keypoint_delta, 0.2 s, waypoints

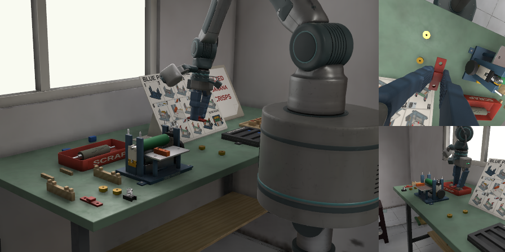R 31 392 1691, -10 99 -11, -63 -14 -76, 19. Camera 533, 1 24 97, 100 -2 0

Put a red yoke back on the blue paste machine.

R473474458497500493504501502
